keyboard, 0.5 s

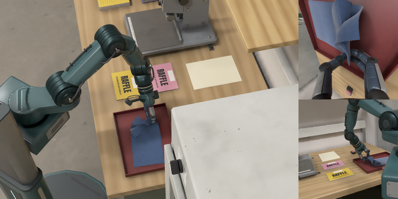R -54 1640 1100, 17 84 -52, -27 54 79, 2, tips 0 -8 120, 10 9 121, -10 7 121. Camera 2556, -3 81 59, 100 4 0

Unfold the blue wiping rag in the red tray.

> x1
